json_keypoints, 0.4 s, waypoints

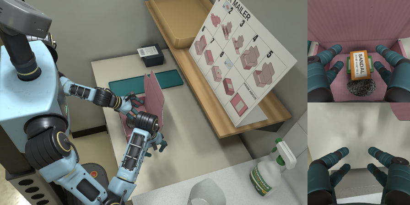R 420 -159 937, 18 2 -98, 98 7 18, 34, tips 18 -25 131, 19 25 131, -19 25 131, -19 -25 131. L 433 74 902, 78 -4 -63, -7 -100 -2, 61, tips 19 39 131, 19 -38 131, -19 -39 131, -19 39 131. Base. Camera 201 -649 1906, 24 58 -78, 95 -32 6
{"right": {"points": [398.4, -160.9, 1055.0, 393.2, -160.6, 932.0, 446.6, -157.0, 941.8], "thumb": [18.5, -25.5, 131.1], "index": [18.6, 25.1, 131.2], "middle": [-18.6, 25.2, 131.1], "ring": [-18.6, -25.0, 130.8]}, "left": {"points": [340.4, 78.8, 977.2, 430.8, 33.9, 900.8, 436.2, 114.5, 902.6], "thumb": [18.7, 38.5, 130.8], "index": [18.6, -38.5, 131.2], "middle": [-18.6, -39.1, 130.9], "ring": [-18.6, 39.1, 130.8]}, "base": [0.0, 0.0, 0.000]}

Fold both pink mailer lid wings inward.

{"right": {"points": [397.7, -154.5, 1037.9, 358.8, -118.5, 919.3, 458.0, -116.9, 929.1], "thumb": [18.5, -48.2, 131.1], "index": [18.6, 47.7, 131.3], "middle": [-18.6, 47.8, 131.1], "ring": [-18.6, -47.6, 130.8]}, "left": {"points": [365.9, 149.5, 1046.4, 397.1, 99.3, 938.0, 429.8, 147.3, 940.8], "thumb": [18.7, 26.2, 130.8], "index": [18.6, -26.2, 131.2], "middle": [-18.6, -26.8, 130.9], "ring": [-18.6, 26.8, 130.8]}, "base": [0.5, 0.0, 0.000]}
